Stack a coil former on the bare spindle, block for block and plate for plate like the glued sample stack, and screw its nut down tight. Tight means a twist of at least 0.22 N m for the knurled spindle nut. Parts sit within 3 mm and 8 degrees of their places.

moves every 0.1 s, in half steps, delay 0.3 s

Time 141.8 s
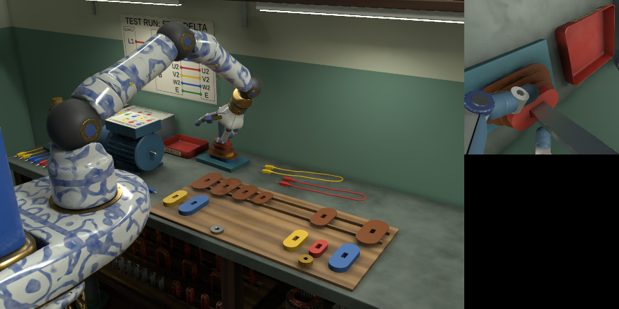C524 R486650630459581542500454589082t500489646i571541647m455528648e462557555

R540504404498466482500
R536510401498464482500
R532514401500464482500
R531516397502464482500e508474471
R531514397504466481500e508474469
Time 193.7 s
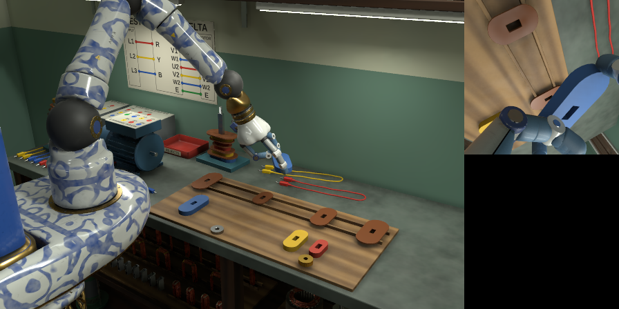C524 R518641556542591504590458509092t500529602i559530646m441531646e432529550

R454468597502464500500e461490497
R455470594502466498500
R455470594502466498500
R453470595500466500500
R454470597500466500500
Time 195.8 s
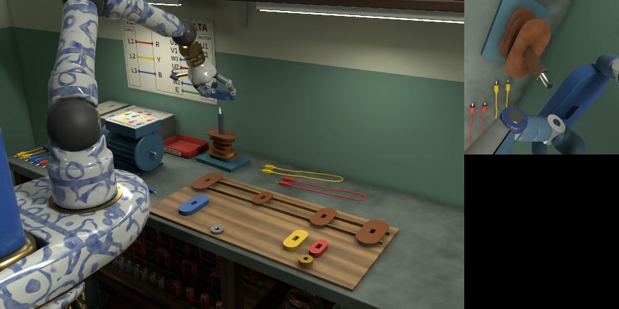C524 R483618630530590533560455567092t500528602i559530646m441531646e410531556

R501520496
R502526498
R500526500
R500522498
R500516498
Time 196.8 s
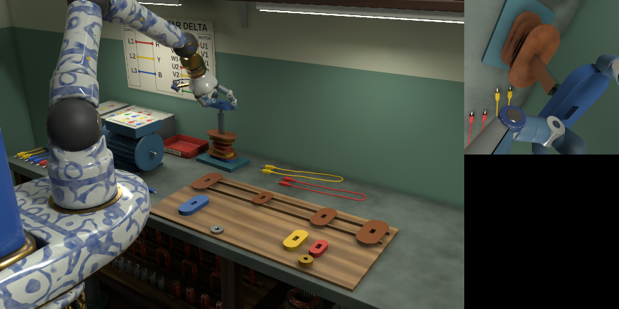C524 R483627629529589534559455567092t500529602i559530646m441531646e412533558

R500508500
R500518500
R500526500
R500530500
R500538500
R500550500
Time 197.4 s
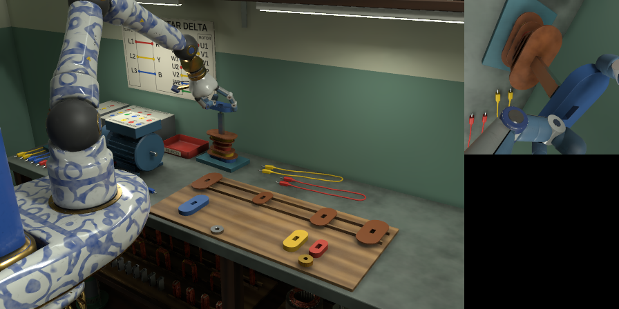C524 R483629629529589534559455567092t500529602i559530646m441531646e413534559

R500560498
R500564498e511528521
R500552498e508526519
R500534500e509516511
R500520500e509508505
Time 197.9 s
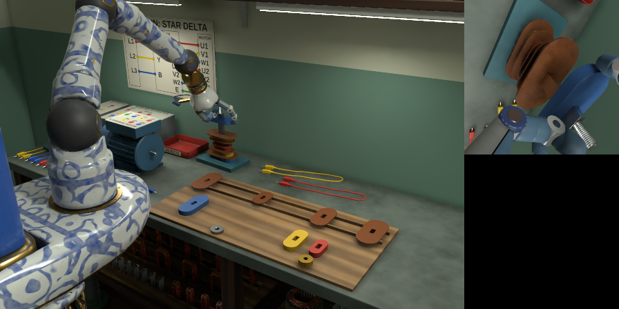C524 R483642629529589534559455567092t500529602i559530646m441531646e416540563

R500514500e506506503
Re504502501
hold
hold
hold
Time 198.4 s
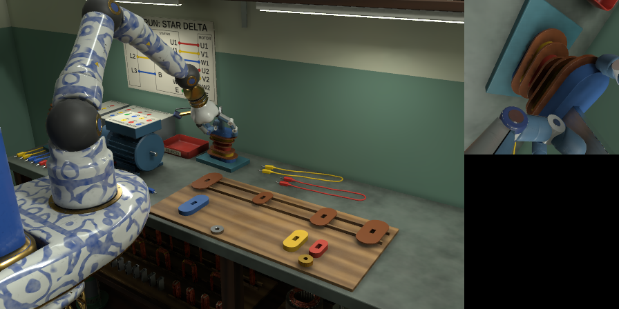C524 R483650629529589534559455567092t500528602i559530646m441531646e418543565

Rt500499498i505503501m495503501
Ri503502502m497502502
Ri501501502m499500502
Ri503502501m497502501
Ri505505500m495505500
Rt500500501i506506499m494506499
Ri506506499m494506499
Rt500500502i506505498m493505498
Rt500500501
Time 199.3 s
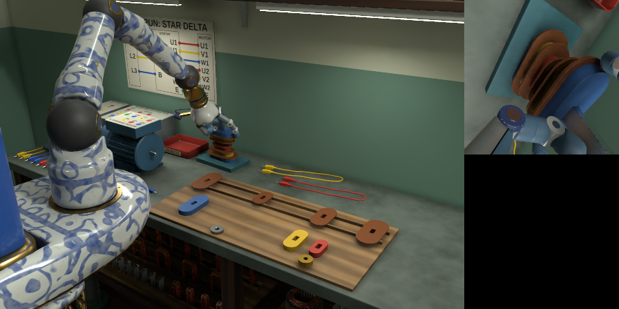C524 R483650629529589534559455567101t500528600i565534648m435535648e418543565

Rt500500498i503502499
hold
hold
R500490500
R499480496
R492474483498508500500
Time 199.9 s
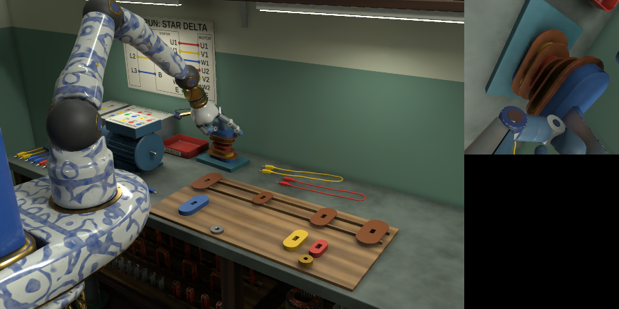C524 R483650629529589534559455567115t500528599i573542645m427542646e418543565

R484472468498516500500
R481478464496526502500t500500501
R484482466497532504500
R484484468497536504500t500500501
R484484466496540502500t500500501
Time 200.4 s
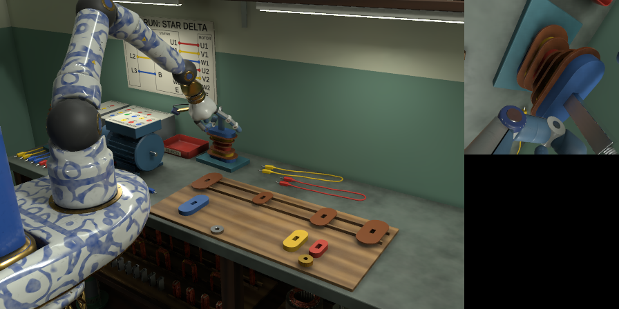C524 R481645624532590531564455563115t500528599i573542646m427542646e410539563

R484486468496540502500t500500502
R484488470497538504500t500500501
R486492466497538506500t500500498
R486496466497540504500
R484502466497540504500
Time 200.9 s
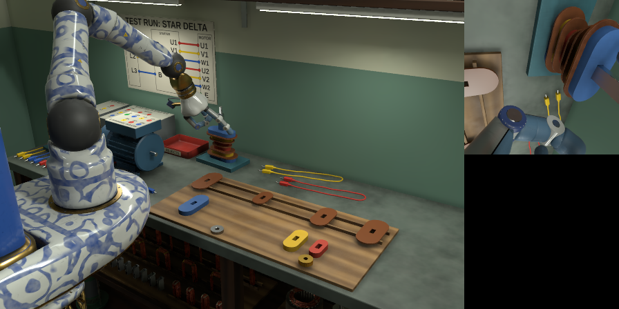C524 R477641615536592518583460538115t500528601i573542646m427542646e396542563

R484506468497538504500
R486512470499538506500
R488520471499538506500
R489528475499538506500e486536516
R490530481501538504500t500500501
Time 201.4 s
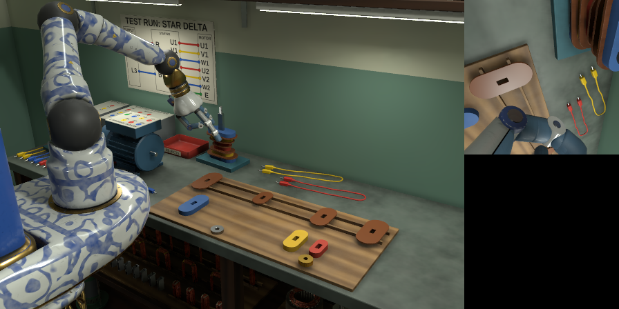C524 R472641606535593503593464507115t500528599i573542646m427542646e389547564

R492532483501538504500
R494534485501538506500t500500502
R496536486501538506500
R495536489503536506500t500500502
R497536488502534504500t500500501
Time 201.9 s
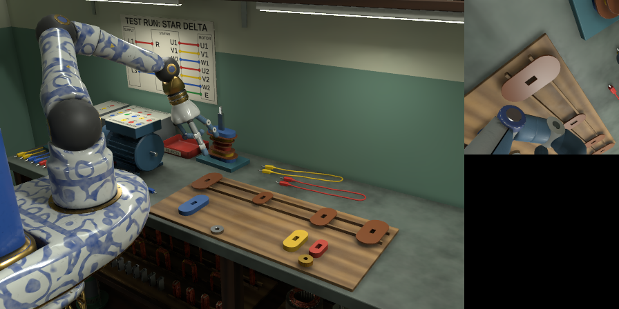C524 R470649600530595492591469474115t500528600i573542646m427542646e387556568

R497534490502530504500t500500498
R497538494502522504500t500499497
R497542494502514502500
R499534496
R500522498500502500500
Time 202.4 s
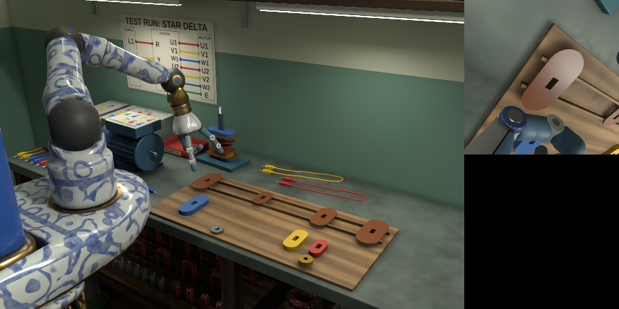C524 R468658597522596485580473446115t500528601i573542646m427542646e390563572

R500510500
hold
Rt500501501
hold
R500500500t500501501
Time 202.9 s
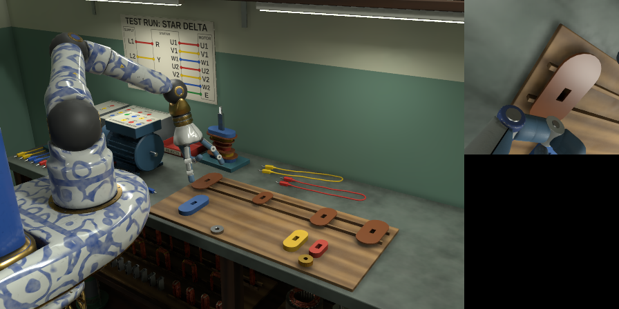C524 R468665596521597484578474443115t500527599i573542646m427542646e391566573

R502508500t500501501
R502516498500502502500t500500502e503516506
R502526498t500500501
R500532500500502500500t500499498
R500526500
R500518498
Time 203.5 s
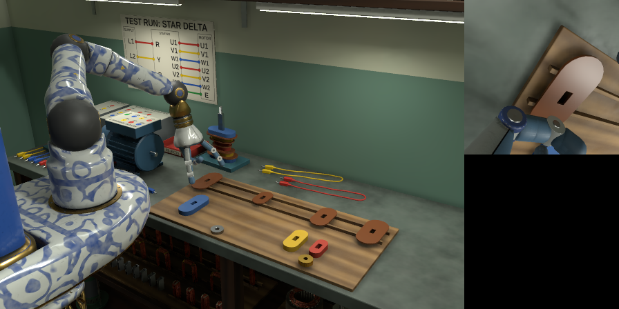C524 R468667596520597484577474442116t500528601i573542646m427542646e391568574

R500508500t500500499
hold
R500500500
Rt500500501
Ri495498501m504498500
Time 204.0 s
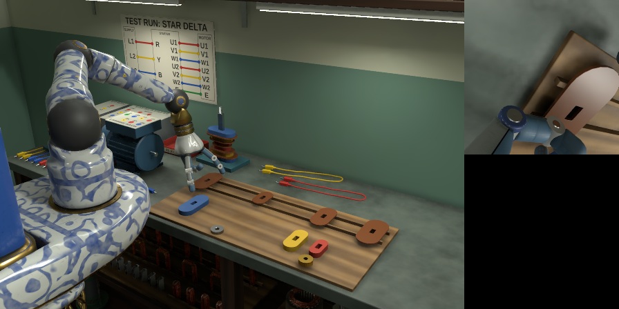C524 R468673596520597484577474441115t500527598i573542646m427542646e392571575

hold
Rt500500501i495498500m505498500
Rt500501502i495497500m507497501
Ri495497500m507496501
Ri493496501m508496501
Rt500499498i491496501m509495501
Rt500499497i490496501m511496501
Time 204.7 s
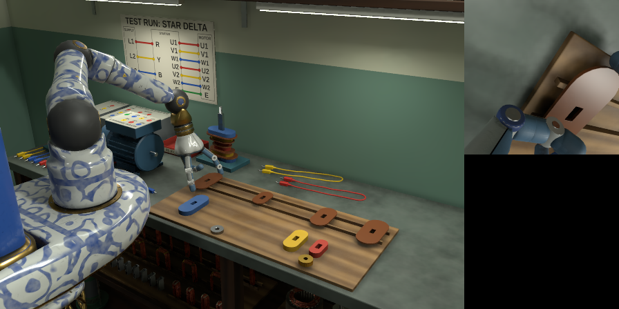C524 R468673596520597484577474441106t500528601i567538646m433538646e392571575

Rm514496502
Ri491498502m514498502
Ri490499502m513498502
hold
hold
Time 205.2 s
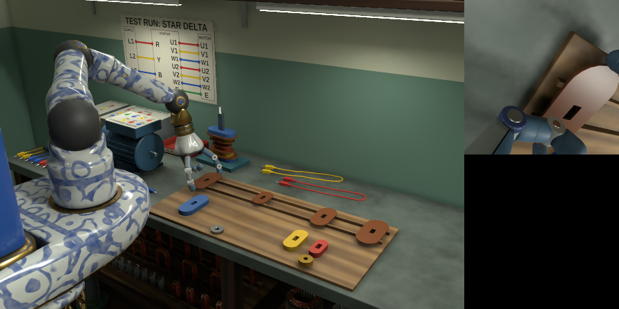C524 R468673596520597484577474441102t500527598i567535645m436534646e392571575

R500488500
R500476500
R500456500500494500500
R500440500498486500500
R500434502498476500500
R502438502498468500500e487454479
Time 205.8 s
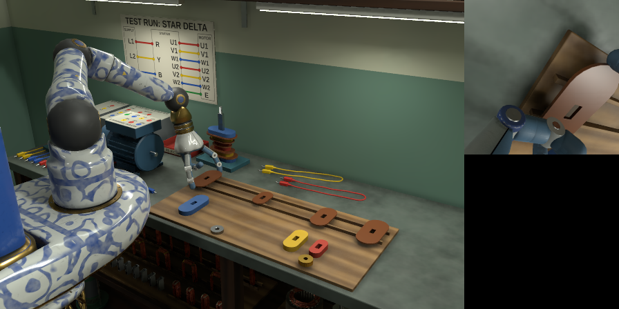C524 R468670596520597485577474441102t500527598i567535645m436535646e392569574

R502442504500464498500e487456477
R503442506500462498500e491454477
R503442506500460498500
R503446508498462498500
R505446511498462498500
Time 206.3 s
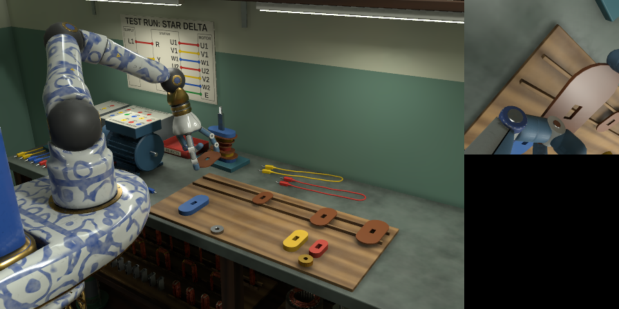C524 R469653597525596490590474464102t500527598i567535645m436535646e389554568

R508444513500462500500
R510446515500462500500
R510448519500462498500
R511452525500462498500
R514452529500460498500e520472483
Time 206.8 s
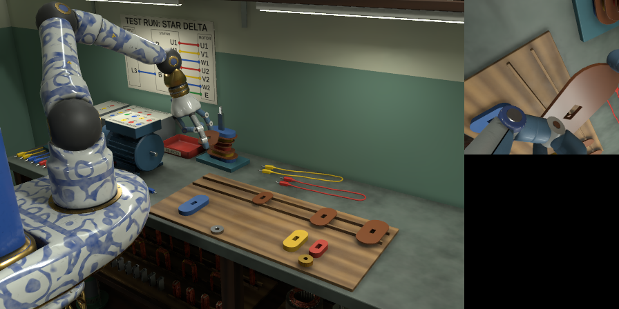C524 R470638600527596500596473498102t500527598i567535645m436534646e391541561

R518456530500460500500e525478487
R519462536502462500500
R521468540502462498500
R522474544502462498500
R524480547502462500500
